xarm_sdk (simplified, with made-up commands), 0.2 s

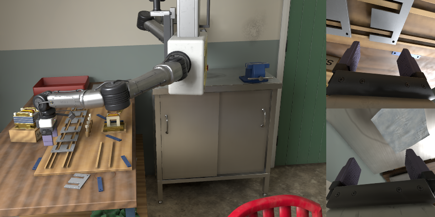R 48 -622 283, 0 0 -100, 0 100 0, 94. L 550 513 71, 0 -1 -100, -24 97 -1, 78. Base. Camera -167 1787 703, 16 -92 -35, -99 -16 -2
right.set_servo_cartesian([48.2, -622.4, 282.6, 180.0, 0.0, -180.0])
right.set_gripper_position(850)
left.set_servo_cartesian([550.3, 513.0, 71.3, -179.6, 0.0, -166.0])
left.set_gripper_position(709)
base.move(0.0, 0.0, 0.0)

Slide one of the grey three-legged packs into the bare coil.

right.set_servo_cartesian([48.1, -622.6, 282.7, 180.0, 0.0, -180.0])
left.set_servo_cartesian([553.5, 517.6, 64.3, -179.8, 0.2, -166.0])
base.move(-0.1, 0.0, 0.0)
